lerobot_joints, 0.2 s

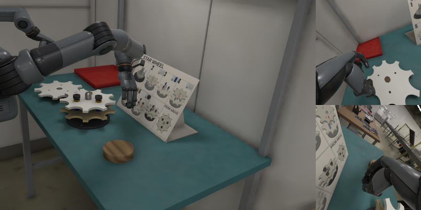R joints 110 41 -122 66 -67 100 -31, 574 -193 987, -1 0 -100, -46 -89 1, 24, tips 17 26 123, 25 66 125, 6 67 124, -14 43 56. L joints 110 123 -106 124 -94 56 -137, 467 335 1065, 4 -13 -99, -97 -25 -1, 21, tips 17 -21 107, 26 -72 109, 6 -44 75, -13 -40 67. Torso joints 635. Base. Camera -220 -1127 1539, 66 63 -41, 72 -69 9
{"right_j1.pos": 109.9, "right_j2.pos": 41.0, "right_j3.pos": -121.6, "right_j4.pos": 66.4, "right_j5.pos": -67.5, "right_j6.pos": 100.4, "right_j7.pos": -30.7, "right_grip.pos": 25, "right_thumb_x.pos": 16.6, "right_thumb_y.pos": 26.1, "right_thumb_z.pos": 123.2, "right_index_x.pos": 25.3, "right_index_y.pos": 66.2, "right_index_z.pos": 124.8, "right_middle_x.pos": 5.6, "right_middle_y.pos": 67.3, "right_middle_z.pos": 124.0, "right_ring_x.pos": -13.5, "right_ring_y.pos": 42.5, "right_ring_z.pos": 56.4, "left_j1.pos": 109.9, "left_j2.pos": 123.2, "left_j3.pos": -105.7, "left_j4.pos": 124.5, "left_j5.pos": -94.0, "left_j6.pos": 55.7, "left_j7.pos": -137.4, "left_grip.pos": 22, "left_thumb_x.pos": 17.3, "left_thumb_y.pos": -20.6, "left_thumb_z.pos": 107.5, "left_index_x.pos": 26.2, "left_index_y.pos": -71.8, "left_index_z.pos": 109.0, "left_middle_x.pos": 5.6, "left_middle_y.pos": -44.2, "left_middle_z.pos": 75.1, "left_ring_x.pos": -13.1, "left_ring_y.pos": -40.2, "left_ring_z.pos": 66.9, "t1.pos": 635.4, "forward.pos": 0.0, "left.pos": 0.0, "turn_left.pos": 0.0}

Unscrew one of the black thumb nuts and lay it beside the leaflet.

{"right_j1.pos": 103.8, "right_j2.pos": 39.2, "right_j3.pos": -122.3, "right_j4.pos": 63.6, "right_j5.pos": -68.4, "right_j6.pos": 96.3, "right_j7.pos": -28.8, "right_grip.pos": 10, "right_thumb_x.pos": 19.5, "right_thumb_y.pos": 50.4, "right_thumb_z.pos": 115.2, "right_index_x.pos": 24.3, "right_index_y.pos": 53.3, "right_index_z.pos": 120.9, "right_middle_x.pos": 5.6, "right_middle_y.pos": 56.6, "right_middle_z.pos": 119.8, "right_ring_x.pos": -13.4, "right_ring_y.pos": 42.6, "right_ring_z.pos": 56.3, "left_j1.pos": 109.9, "left_j2.pos": 123.4, "left_j3.pos": -105.7, "left_j4.pos": 124.5, "left_j5.pos": -93.9, "left_j6.pos": 55.7, "left_j7.pos": -137.6, "left_grip.pos": 21, "left_thumb_x.pos": 17.2, "left_thumb_y.pos": -21.4, "left_thumb_z.pos": 107.4, "left_index_x.pos": 26.1, "left_index_y.pos": -71.9, "left_index_z.pos": 109.0, "left_middle_x.pos": 5.6, "left_middle_y.pos": -44.1, "left_middle_z.pos": 74.4, "left_ring_x.pos": -12.9, "left_ring_y.pos": -40.2, "left_ring_z.pos": 66.7, "t1.pos": 635.5, "forward.pos": 0.1, "left.pos": 0.0, "turn_left.pos": 0.0}
